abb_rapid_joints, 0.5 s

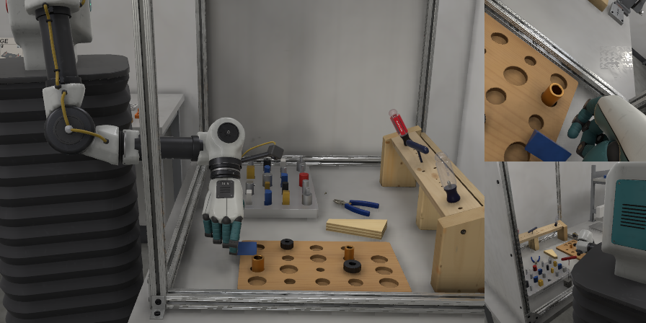R joints -3 19 88 -17 -92 106, 319 -462 803, 4 -1 -100, -25 -97 0, 21, tips 17 22 107, 17 72 108, 6 44 74, -10 40 66, -22 39 60. Torso joints 439. Base. Camera 123 -1431 1315, 20 93 -32, 98 -22 -1
MoveAbsJ [-3.3,19.1,88.2,-17.1,-92.5,105.7], vmax, fine, tool0;
g_MoveTo 21.4;
Set_thumb [16.5,21.7,106.5];
Set_index [16.5,72.5,107.8];
Set_middle [6.2,43.6,74.1];
Set_ring [-10.0,40.0,65.8];
Set_little [-21.6,39.2,59.5];
Set_torso [438.8];
Set_base [0.0,0.0,0.0];

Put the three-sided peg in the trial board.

MoveAbsJ [-3.4,18.6,86.1,-17.7,-89.9,106.8], vmax, fine, tool0;
g_MoveTo 21.5;
Set_thumb [17.0,21.3,105.9];
Set_index [17.1,72.8,107.2];
Set_middle [6.2,43.6,74.2];
Set_ring [-10.0,40.1,66.1];
Set_little [-21.2,39.1,59.9];
Set_base [0.0,0.1,0.0];
